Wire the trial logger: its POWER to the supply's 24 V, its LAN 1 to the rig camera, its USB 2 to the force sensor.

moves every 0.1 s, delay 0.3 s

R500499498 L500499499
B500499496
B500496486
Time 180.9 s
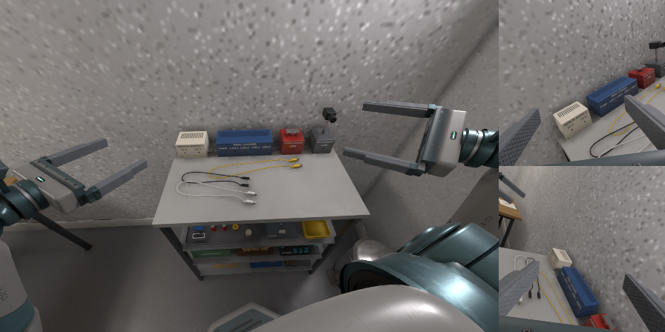C546 R562565344420517557548462579128e619635283 L419581340541521589589512456128e385640237 E476546

R500499499 B499492471
B498487457
B497483445
B497481436
B497480429
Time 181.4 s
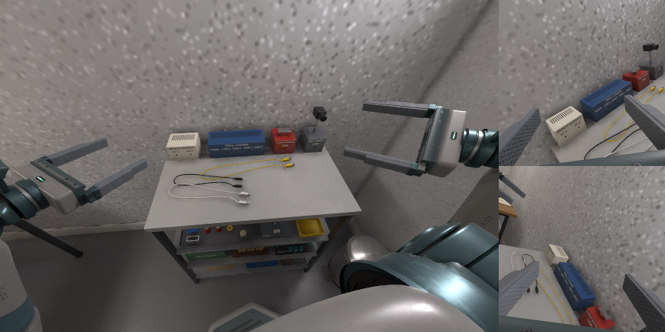C546 R562564344420517557548462579128e620634283 L419582341541521589589512456128e386640238 E476546

B497479425
B496478425
B496479427
B497480433
L499499497 B498483441
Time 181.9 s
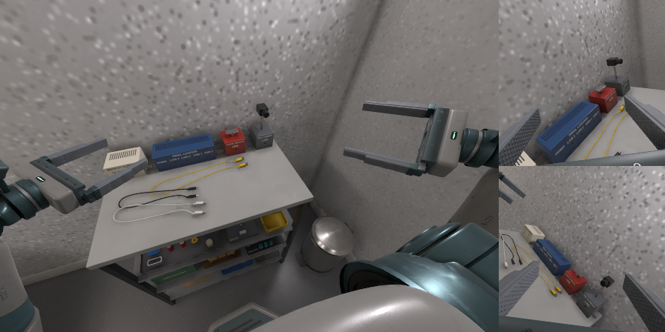C546 R562564344420517557548462579128e619634283 L419581340541521589589512456128e385640237 E476546

B498486453
B498491466
B499495481
hold
hold
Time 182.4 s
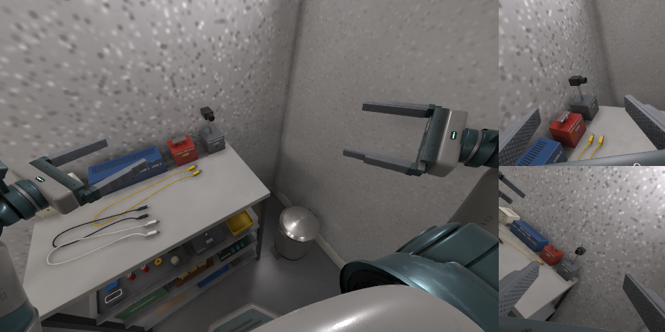C546 R561565344420517557548462579128e619634283 L419581340541521589589512456128e384640237 E476546

hold
hold
hold
hold
hold
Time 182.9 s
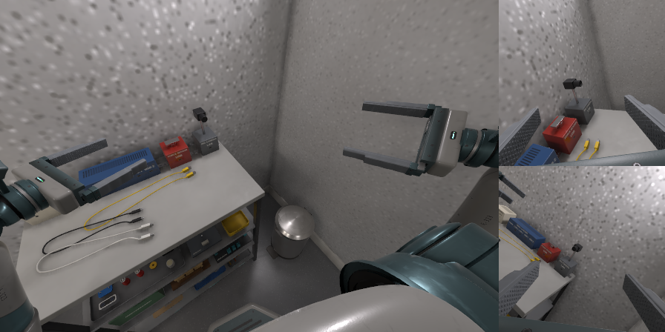C546 R562564344420517557548462579128e619634283 L419581340541521589589512456128e385640237 E476546

hold
E507499
E529494
E561486
E595479
E617474
E624473
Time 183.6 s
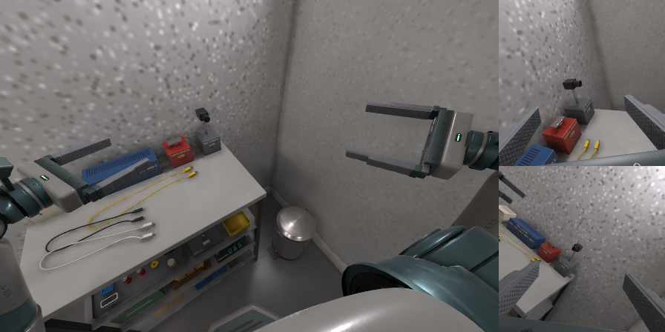C545 R568565340423517562553462576128e622635276 L426582345546521586586512451128e385640244 E480545

E611476
E582482
hold
hold
hold
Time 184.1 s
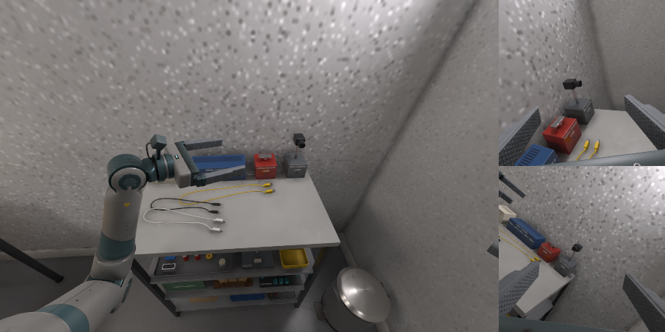C538 R618567283470517594586462534128e627637200 L501584366586521546545512411128e412643304 E513538

hold
hold
hold
hold
hold
L502500498500502501500
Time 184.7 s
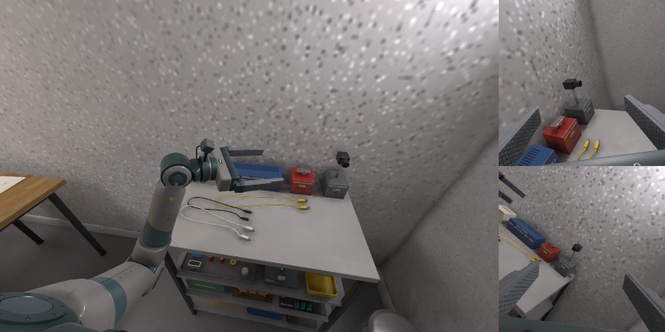C537 R623568269481517597589462524128e623638186 L516585364591521536534512407128e421643313 E520536

L506501496501504503500
L512503494502508505500e494488514
L516507492503512507500e490482519
L520510490503516510500e487475526
L520513489503519512500e485469531
L519516488503521514500e482462534
L514520490502522515500e479456535
